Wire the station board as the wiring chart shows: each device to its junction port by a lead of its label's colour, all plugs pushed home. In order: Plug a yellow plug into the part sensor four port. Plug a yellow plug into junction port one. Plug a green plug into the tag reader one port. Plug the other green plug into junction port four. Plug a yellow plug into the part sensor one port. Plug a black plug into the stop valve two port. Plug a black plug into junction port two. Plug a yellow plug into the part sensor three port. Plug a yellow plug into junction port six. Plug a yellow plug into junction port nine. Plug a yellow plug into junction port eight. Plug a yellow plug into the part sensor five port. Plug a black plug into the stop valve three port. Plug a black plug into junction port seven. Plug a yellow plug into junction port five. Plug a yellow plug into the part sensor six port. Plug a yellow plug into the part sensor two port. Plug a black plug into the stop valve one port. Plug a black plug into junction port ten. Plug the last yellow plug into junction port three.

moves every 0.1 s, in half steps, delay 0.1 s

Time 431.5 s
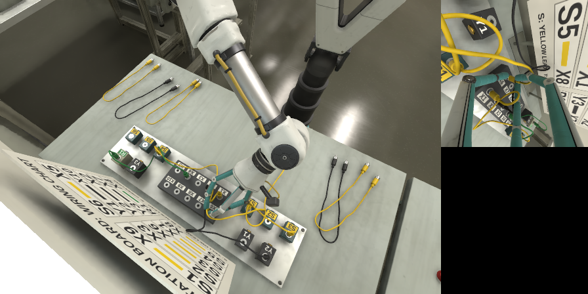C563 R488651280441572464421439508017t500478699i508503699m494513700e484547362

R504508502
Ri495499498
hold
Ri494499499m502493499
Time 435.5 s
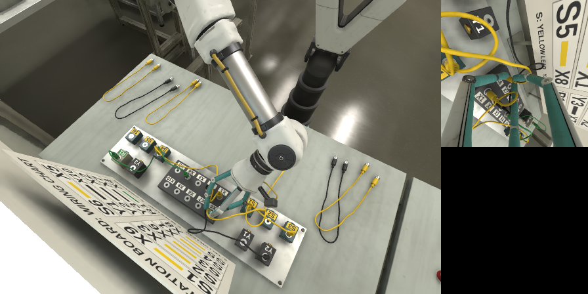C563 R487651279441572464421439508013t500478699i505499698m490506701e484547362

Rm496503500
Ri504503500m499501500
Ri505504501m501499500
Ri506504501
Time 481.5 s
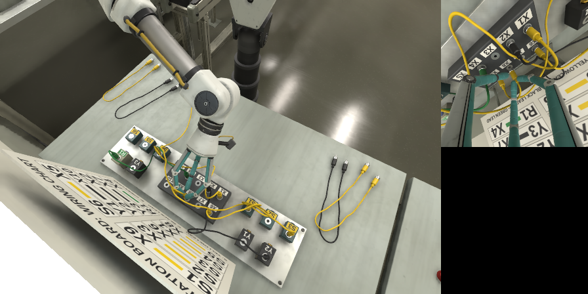C563 R469650292464575445495439421015t500478699i507509701m492503700e437549382

hold
hold
R502504502
R504506502
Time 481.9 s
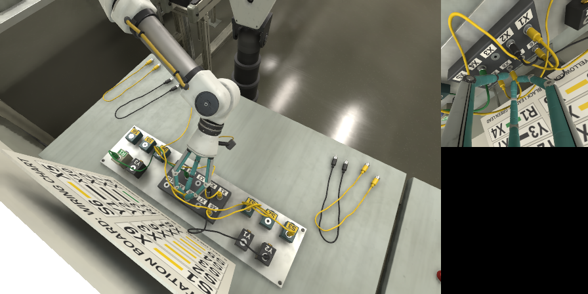C563 R469650292464575445495439421015t500478699i507510701m492503700e438549382

R504510502
R504510502e504502498
R504510502
R504510502
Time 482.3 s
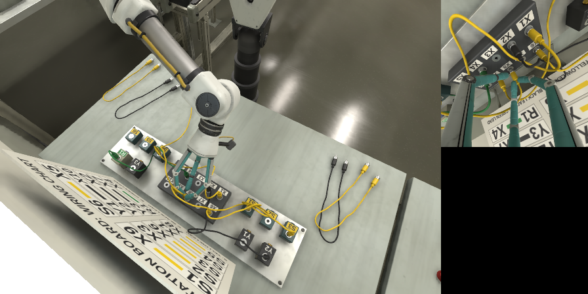C563 R469651292464575445495439421016t500478699i506511701m492504700e438549382

Rm511499497
Ri494493497
Rm507498498
hold
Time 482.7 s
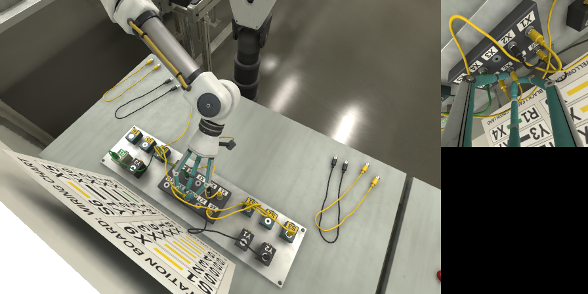C563 R469651292464575445495439421017t500478699i506512701m492505701e438549382

hold
R502508504
R502512504
R501514506
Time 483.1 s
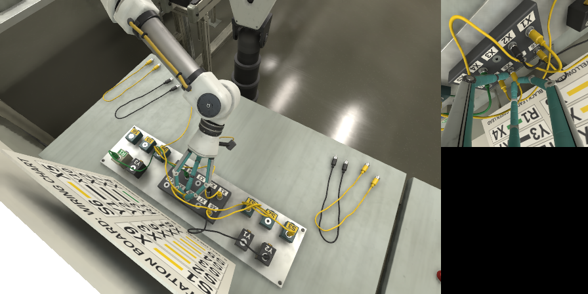C563 R469651292464575445495439421017t500478699i505512700m491505701e438549382

R504514504
R504514504
R504516502
R504516502
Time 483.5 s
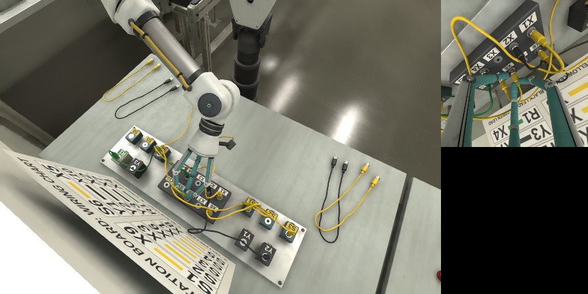C563 R469652293464575444495439421019t500478699i504513700m489506701e438549382

R504516502
R504516502
hold
hold
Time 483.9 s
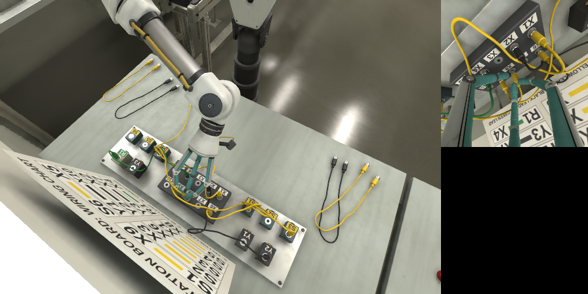C563 R469652293464575444495438421020t500478699i503514700m489507701e439550381

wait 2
R504516500
R506518503
R506520503
R506522503
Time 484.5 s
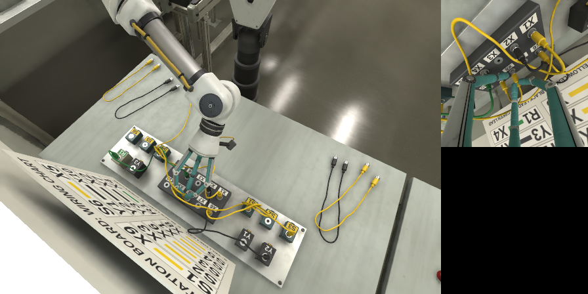C563 R469652293464574444495438421021t500478699i503515700m488507701e439550381

R504518502
R504518502
Ri498494499
hold
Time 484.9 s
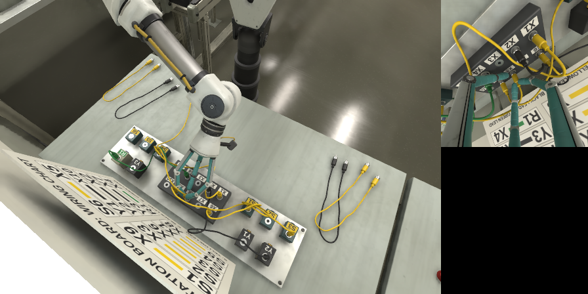C563 R470653293464574444495438421021t500478699i503514700m488508701e439550381

hold
Rm506496499
hold
hold
R498508498
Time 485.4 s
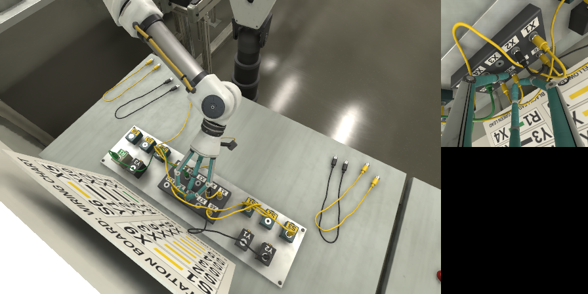C563 R470654293464574444495438421023t500478699i503516700m487509701e439551381

R496502496
R495496493
R495492493
R495490493
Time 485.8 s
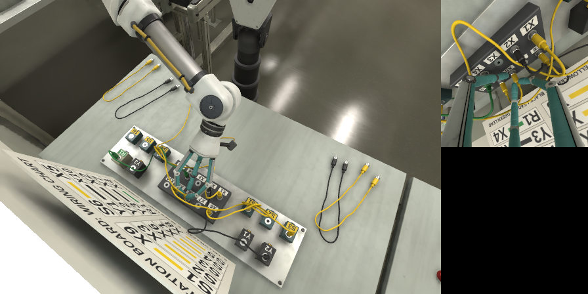C563 R470653293464575445495439421020t500478699i505513700m489506701e439550381

R495488493i495496498m504500499
R496488496i494498498m503502500
R498488496m502503500
R500488498i495499499m501503501
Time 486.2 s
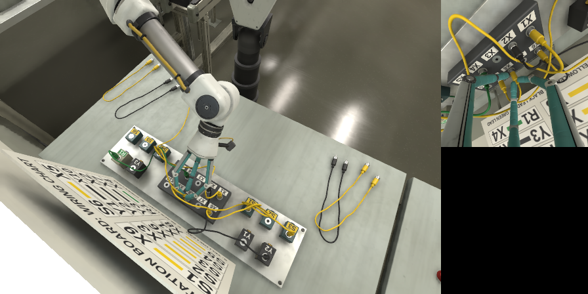C563 R469652292464576445495440420016t500478699i506510700m491503701e438549382

Rm501502500
hold
hold
hold
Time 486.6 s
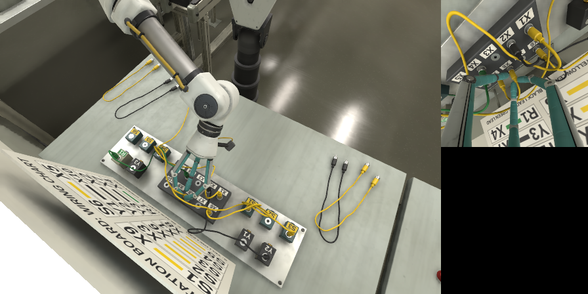C563 R469651291464576445495440420017t500478699i506510700m490504701e438549382

Ri504502500m497502500
Ri503502499m496503500
Ri503502499m495503500
Ri504500500m498502500
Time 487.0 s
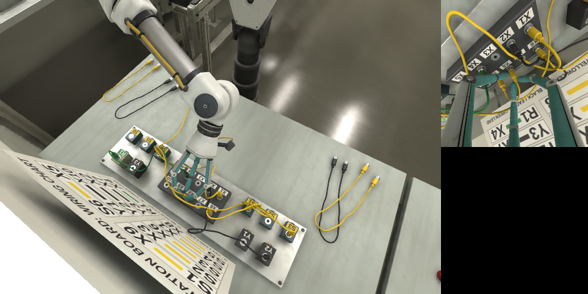C563 R469651291464575445495440421020t500478699i509512700m488505701e438549382

Ri503498500m500501499
Ri503497500m500501499
Ri502497500
Rm499502500
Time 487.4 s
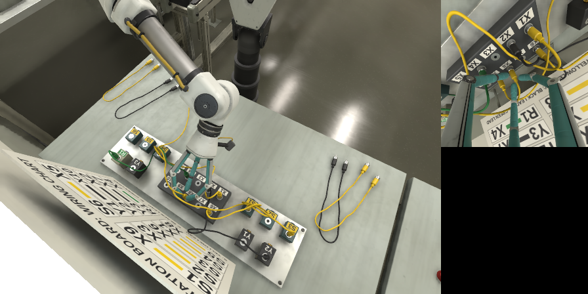C563 R469651291464575445495440421021t500478699i512509700m487506700e438549382

hold
hold
hold
R507484509
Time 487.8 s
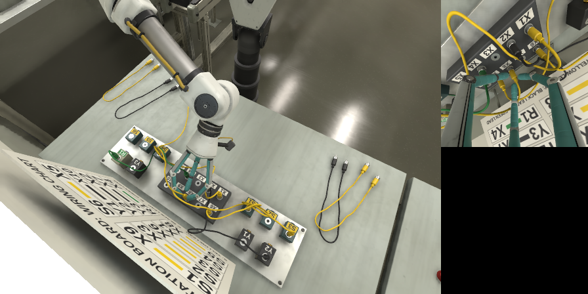C563 R469651291464576445495440421022t500478699i513508700m487507700e438549382

R510464517
R516434538
R520414558502500500500
R519410570515500495500
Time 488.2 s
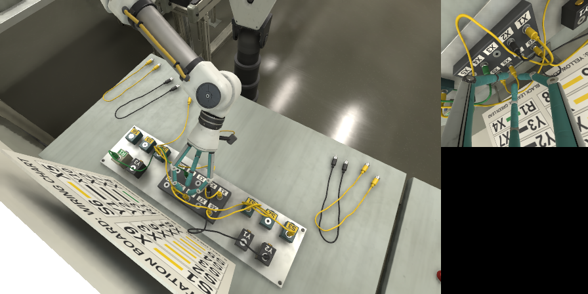C563 R470644295464575445495439421022t500478699i513508700m487508700e437545383

R513420574527502491500
R505434573539502488500
R500446574546502487500
R500454578546502485500
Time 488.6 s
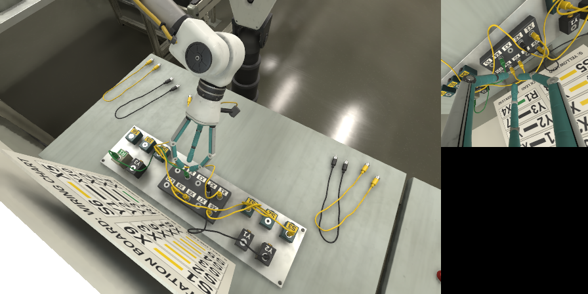C563 R472632308468584457492452413022t500478699i513508700m487508700e432535389

R500464582546502485500
R497476584546502485500
R493486586548502487500
R489494585548504487500
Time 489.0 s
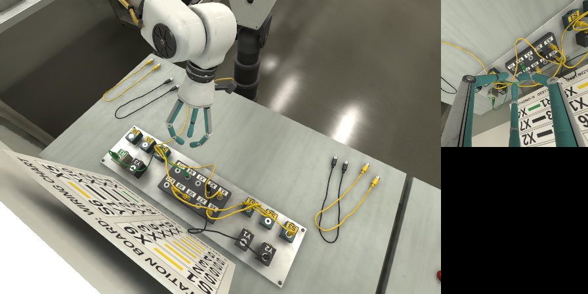C563 R472627323476595481488478403022t500478699i513508700m487508700e425534394

R489500585548502487500
R489508585546502485500
R489516585546502485500
R488524583546504487500e476540504
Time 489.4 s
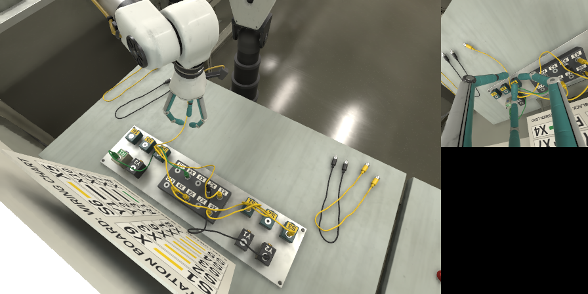C563 R470628340484598508486506401022t500478699i513508700m487508700e420538395

R488532581546502487500e480544500
R488540577546502487500
R486548575546502487500
R487554573548502487500
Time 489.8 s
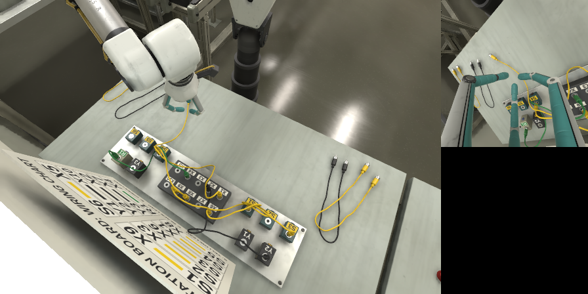C563 R468633355492594533486532406022t500478699i513508700m487508700e416545396

R489556569546502487500
R491564565546502485500
R490570561546502487500
R490578557546502487500
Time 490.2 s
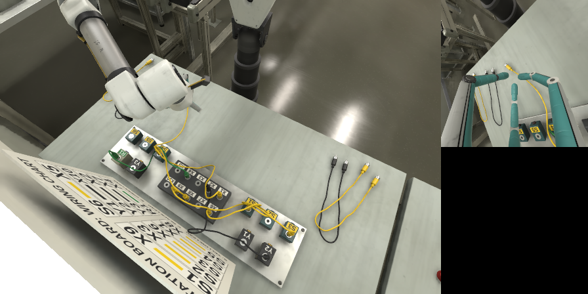C563 R466643368500582557489557419022t500478699i513508700m487508700e414557395

R491580551544502486500e516588485
R494576544535502490500
R494564536527502493500
R497550528515500495500
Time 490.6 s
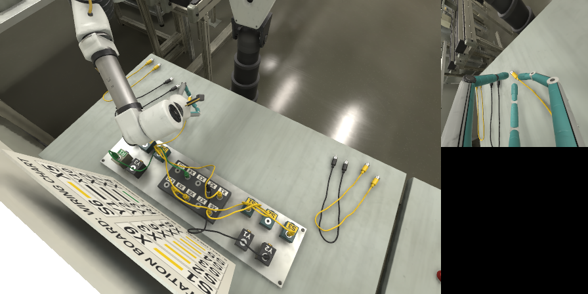C563 R464655378507565576493576435022t500478699i513508700m487508700e416572394

R498538520
R501526512
R501514508
R504506504
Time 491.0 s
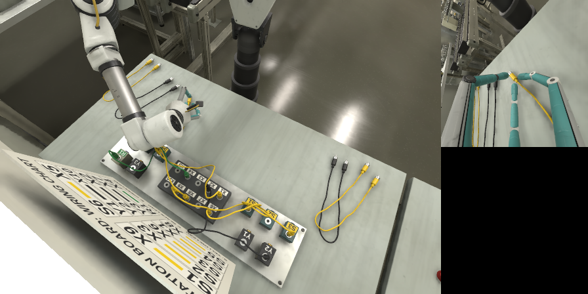C563 R464661381508561579495579439022t500478699i513508700m487508700e416579394

hold
hold
hold
R494506516500502500500
R487512529500504500500
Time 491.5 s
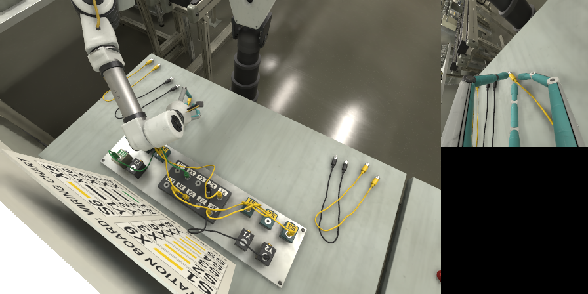C563 R464662381507562578495579439022t500478699i513508700m487508700e416579394

R484518535
R489520525
R497516514500502502500
R502514504
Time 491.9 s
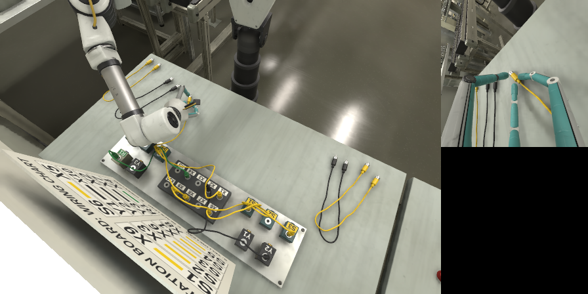C563 R461665386509562578494579439022t500478699i513508700m487508700e413580397

R502508500
R502506498500500500500
hold
hold
